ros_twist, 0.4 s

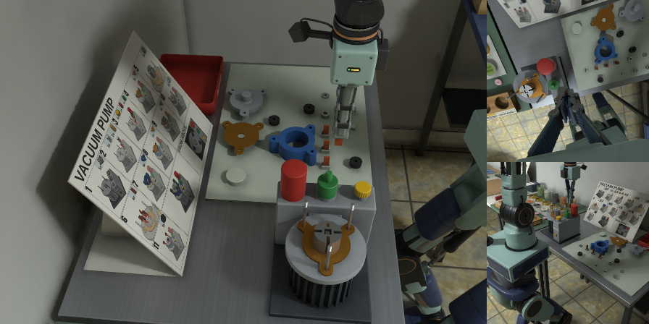R 397 8 270, -1 -1 -100, -19 -98 1, 3. Base. Camera 602 641 873, -4 -68 -73, -100 9 -2

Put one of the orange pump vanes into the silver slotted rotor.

twist: {linear: {x: 0.027, y: 0.192, z: -0.003}, angular: {x: 0.00, y: 0.00, z: 0.00}}
gripper: {position: 0.000}
cmd_vel: {linear: {x: 0.000, y: 0.000}, angular: {z: 0.000}}
